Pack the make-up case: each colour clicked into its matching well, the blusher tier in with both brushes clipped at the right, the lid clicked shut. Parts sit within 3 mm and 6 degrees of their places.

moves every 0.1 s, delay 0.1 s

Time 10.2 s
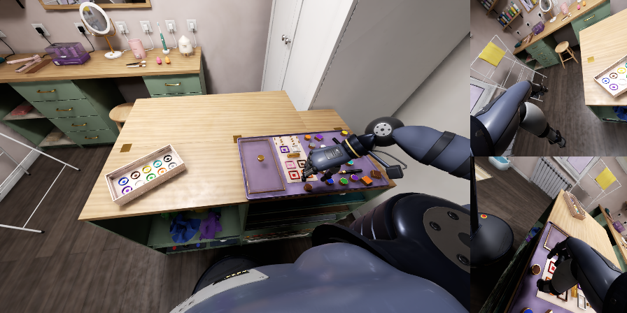C552 R567618318500600500400500496030t515515624i515575625m507544575r490540567l478539560e635552259 L373557268500600500560500420096t515512623i521394624m504394625r487393622l472396602e373548179

R500500500t501515497i502482496m500500497r500500498l501501498
Rt500499500i500499500m499500500r500500499l501500500
R500501500500499500500t501515497i501488497m500500499r500500499l500500499
R499504498500495500500t499496501i499509502m500500501r500500501l500500501
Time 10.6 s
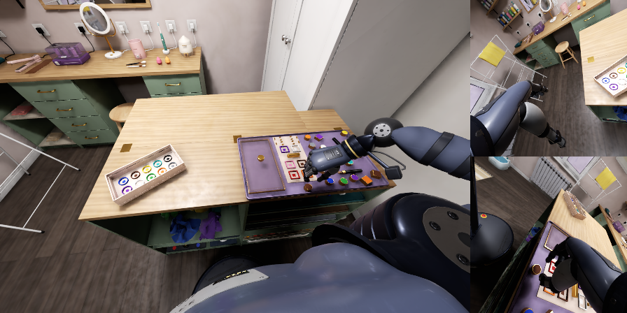C552 R567618318500600501400500496016t516524623i516566624m506544573r490540565l479539559e635552259 L373557268500600500560500420096t515512623i521394624m504394625r487393622l472396602e373548180

R499508497499492500500m500500501
R499513497499494500500
R499517498
R500517499
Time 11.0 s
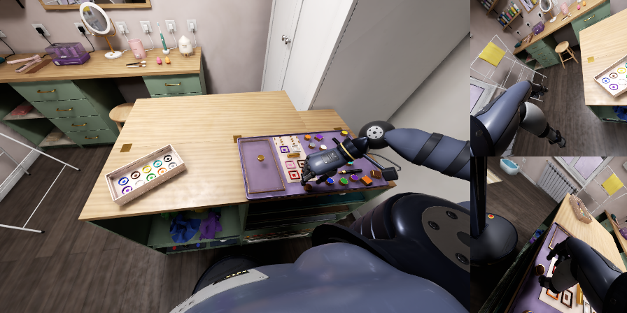C552 R567623317500600500401500488023t515521624i515574626m506544574r490540566l479539559e634552263 L373557268500600500560500420096t515512623i521394624m504394625r487393622l472396602e373548180

R500513499t501506500i500495500
R500509500i500494500
R500505500t500505500i499494500
R500503500t500504500i500494500
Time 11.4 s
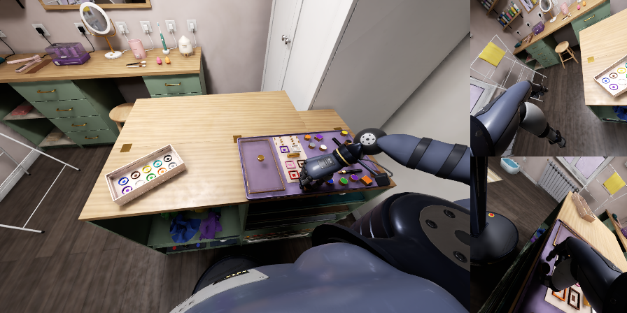C552 R567628317500600500401500488015t515526624i515568626m506544574r490540566l479539559e634552264 L373557268500600500560500420096t515512623i521394624m504394625r487393622l472396602e373548180

Rt500503500i500494500
Rt500504500i501493500
Rt500502500i500495499
Rt500507498i501492497m500500498r500500498l500500499
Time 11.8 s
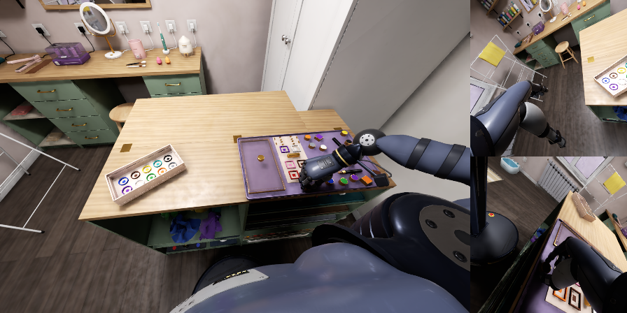C551 R567628317500600500401500488012t515527625i515565626m506544574r490540566l479539559e634552265 L373557268500600500560500420096t515512623i521394624m504394625r487393622l472396602e373548180

Rt501512497i502489496m500500497r500500497l500500497
Rm500500497r500500497l501500497
Rt501513497i501489497m500500497r500500497
Rm500500497r500500497l501501498
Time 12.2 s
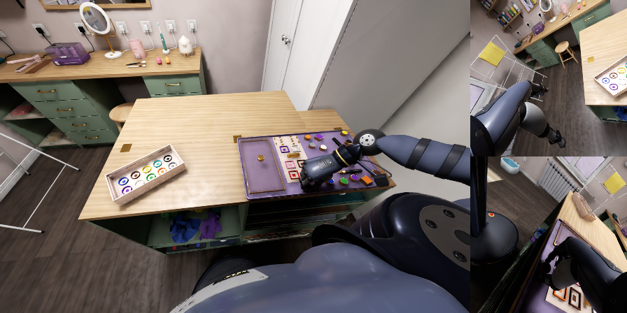C552 R567628317500600500401500488011t515528624i516563625m506544571r490540563l479539557e634552265 L373557268500600500560500420096t515512623i521394624m504394625r487393622l472396602e373548180

R500498500m500500497r500500497l500500498
R500494500i502488497m500500497r500500497l500500498
R500488500m500500497r500500497l500500498e502502493
R498482500e500503492
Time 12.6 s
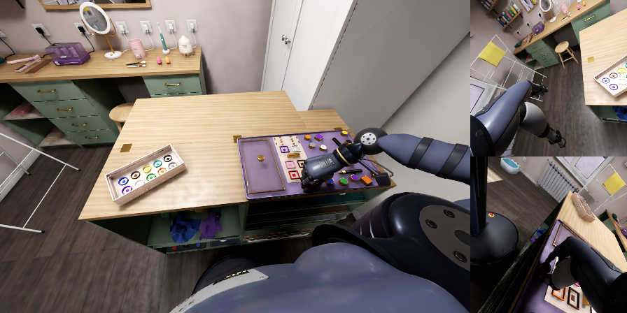C552 R567625317500600500401500488011t515528624i515564626m506544567r490540559l479540554e634552263 L373557268500600500560500420096t515512623i521394624m504394625r487393622l472396602e372548180

R491473501m500500497r500501498l500501498
R482468501
R468474502
R456482504m500501498r499501499l500501499
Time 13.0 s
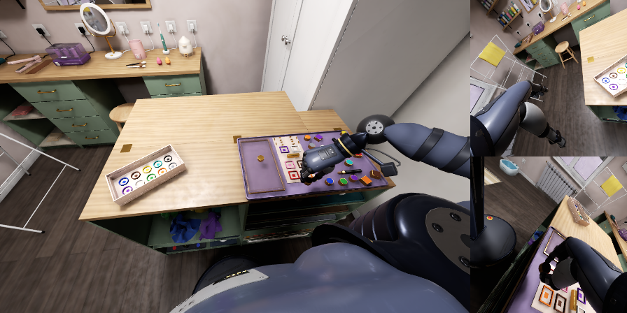C551 R561615317500600500401500488011t515528625i515564626m506544564r491541557l479541552e634553263 L373557268500600500560500420096t515512623i521394624m504394625r487393622l472396602e373548179

R449490505
R448496505
R448499504r500502499
R448500503
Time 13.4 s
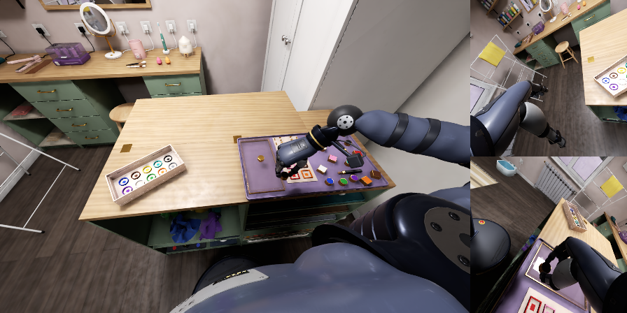C552 R537611319500600499401500488011t515528625i515564626m506545563r490542556l478542551e628553288 L373557268500600500560500420096t515512623i521394624m504394625r487393622l472396602e373548179

R448500503
R447500504e467499552 Le500501500
R448500505
R448499505501500500500
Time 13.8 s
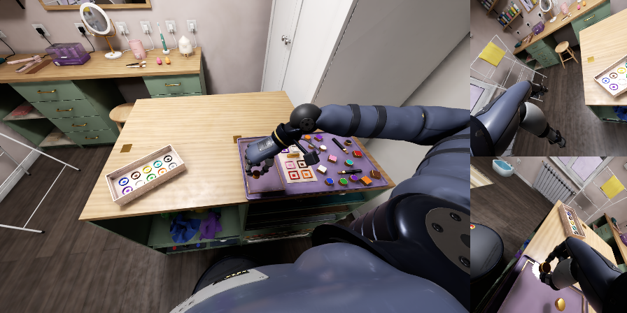C552 R514611321500600499401500488011t515528625i515564626m506545563r490543556l478542551e614553311 L373557268500600500560500420096t515512623i521394624m504394625r487393622l472396602e373548179

R448500504
R448500504
R448500504e451497534
R448500505e450496529
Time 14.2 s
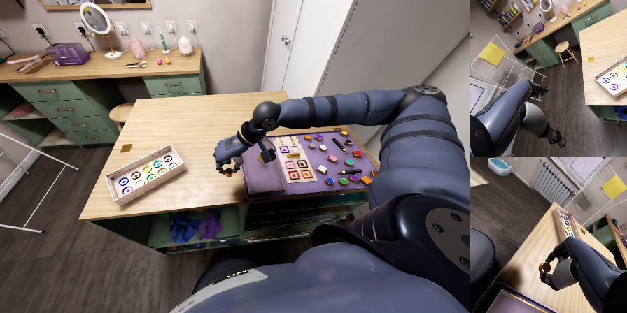C552 R491611323501600500401500488011t515528625i515564626m506545563r490543556l478542551e593552328 L373557268500600500560500420096t515512623i521394624m504394625r487393622l472396602e373548179

R448500505e449498524
R448500505e449500519
R449500504e449501515
R449499505e450501511
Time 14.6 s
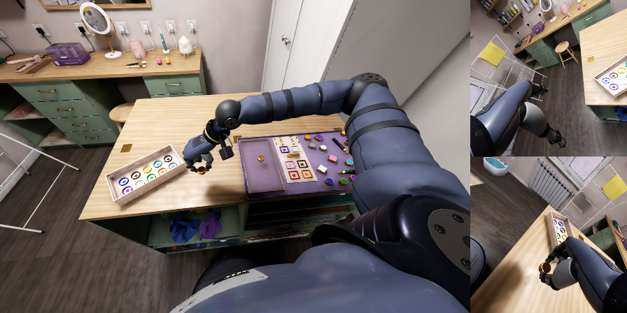C552 R468611325501600500401501488011t515528625i515564626m506545563r490543556l478542551e570552337 L373557268500600500560500420096t515512623i521394624m504394625r487393622l472396602e373548180

R448499505e450501507
R448500505e450501503
R449500505
R449500505
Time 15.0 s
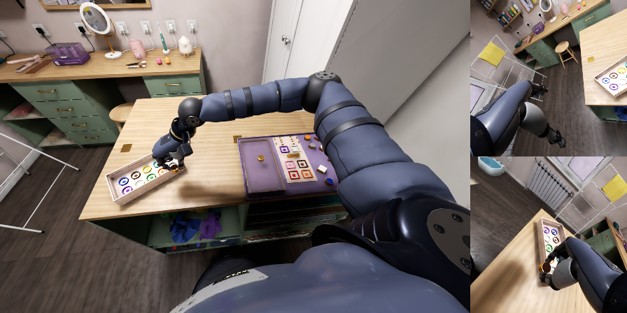C552 R445611327501600500401500488011t515528625i515564626m506545563r490543556l478542551e547553339 L373557268500600500560500420096t515512623i521394624m504394625r487393622l472396602e373548179

R449501505
R449500505
R449502505e452504486
R451504505 Le500500500
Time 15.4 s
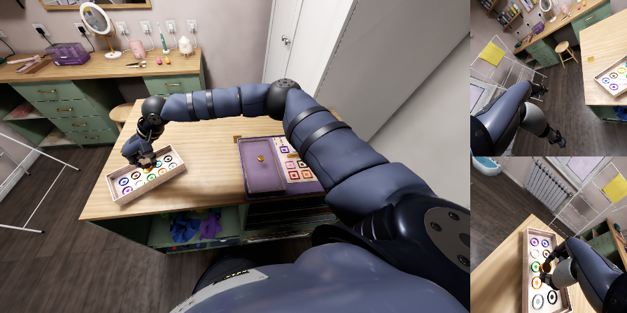C551 R422611328501600499401500488011t515528625i515564626m506545563r490543556l478542551e525555334 L373557268500600500560500420096t515512623i521394624m504394625r487393622l472396602e372548180

R459507505
R469509504
R483510503
R494508503
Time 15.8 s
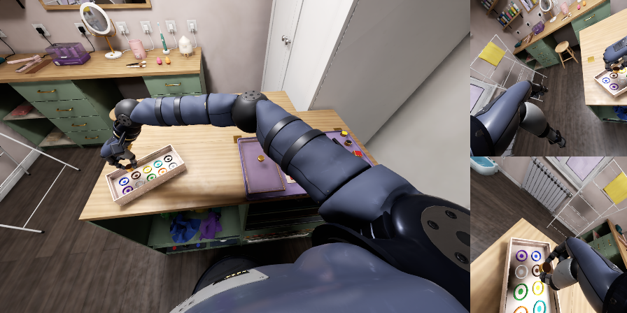C551 R408615329501600499401501488011t515528625i515564626m506545563r490543556l478542551e510559327 L373557268500600500560500420096t515512623i521394624m504394625r487393622l472396602e373548180

hold
hold
hold
R500500500
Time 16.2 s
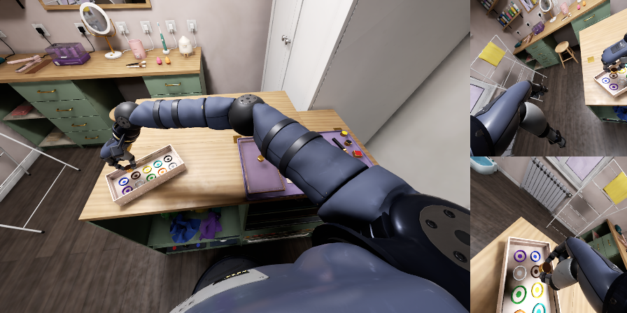C551 R408616330500600500401500488011t515528625i515564626m506545563r490543556l478542551e510559327 L373557268500600500560500420096t515512623i521394624m504394625r487393622l472396602e373548179

R500502501t502514496i502487496
R499509501500500501500t502515496i502486496
R499517502
R499520501
R500518500
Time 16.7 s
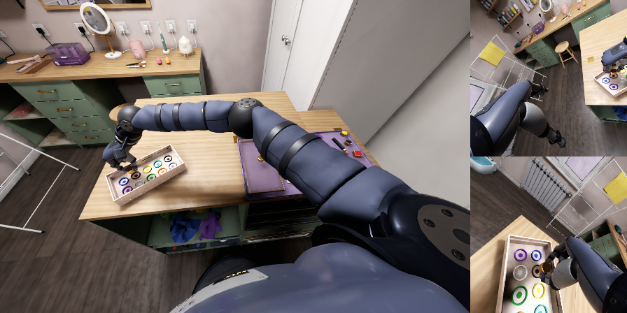C551 R407620330499600500401499488011t516528624i515564626m506545563r490543556l478542551e509562326 L373557268500600500560500420096t515512623i521394624m504394625r487393622l472396602e373548179

R500512500i502485495
R501507501
R501505500
R500505500
